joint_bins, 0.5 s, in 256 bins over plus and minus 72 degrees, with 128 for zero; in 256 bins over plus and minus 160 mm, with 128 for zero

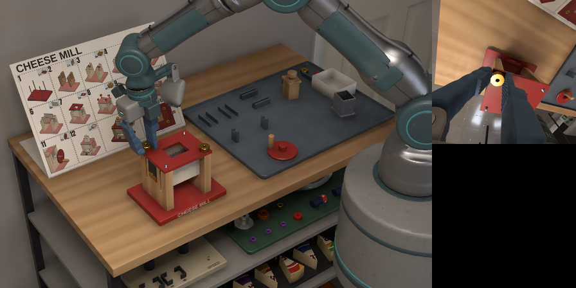R joints -45 43 85 -6 55 -138, 473 422 154, 1 -10 -99, 11 -99 10, 24. Torso joints 269. Base. Camera -759 1073 1165, 67 -46 -59, -56 -83 1

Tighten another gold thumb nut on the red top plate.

129 129 126 134 131 178 0 128 128 128 128
